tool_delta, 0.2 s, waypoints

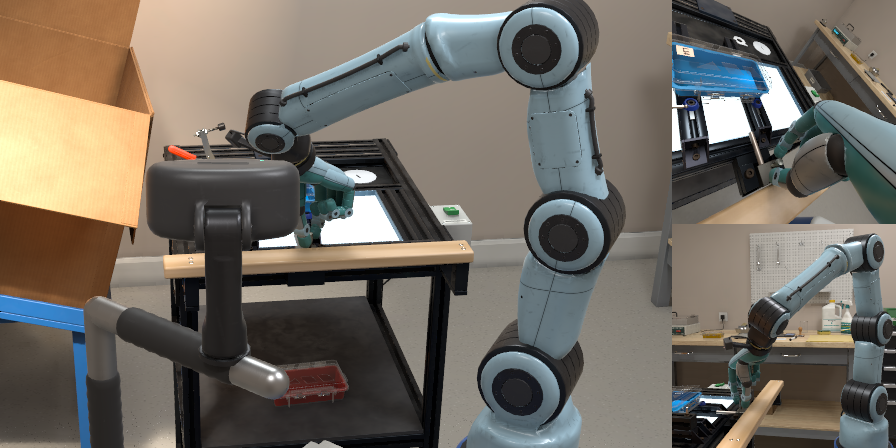R -17 763 1676, 0 100 0, 60 0 80, 5, tips 18 39 149, 25 72 149, 7 52 88, -12 48 79, -25 47 71. Camera 1677, 1 41 91, 100 -3 0

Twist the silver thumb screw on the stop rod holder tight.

R499500502500500511504t498495499i500500500m500500500r500500500l500500500
